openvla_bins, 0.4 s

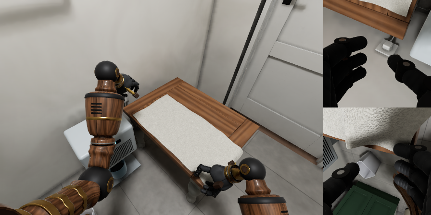R 170 309 685, -50 47 73, 59 80 -11, 45, tips 0 -32 145, 23 29 146, 0 30 147, -23 30 147. L -156 -76 762, 10 17 98, -65 76 -7, 26, tips 0 23 145, 23 -21 146, 0 -21 146, -23 -21 146. Head 3 46. Camera 1194, 0 -70 -72

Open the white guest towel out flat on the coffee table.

128 129 127 128 128 128 91 128 128 128 128 129 128 128 128 128 128 128 128 128 128 128 128 128 128 54 128 128 128 128 128 128 128 128 128 128 128 128 128 128
